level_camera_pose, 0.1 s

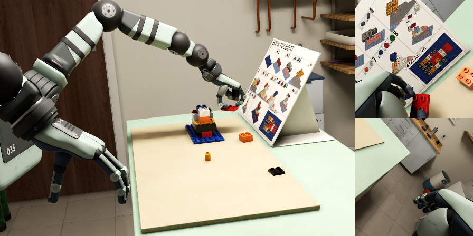R -149 276 634, 0 100 0, 100 0 -1, 81, tips 13 -10 103, 18 89 104, 3 89 105, -11 90 102. L 139 393 1489, 0 100 -1, -97 0 -26, 17, tips 14 -19 91, 14 -58 92, 5 -38 53, -8 -37 48. Base. Camera 490, -2 27 96, 100 8 0
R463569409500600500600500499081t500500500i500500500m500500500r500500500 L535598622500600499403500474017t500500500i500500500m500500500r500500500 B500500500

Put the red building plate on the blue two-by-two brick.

L533595623500600498401500489002t501488495i502512495
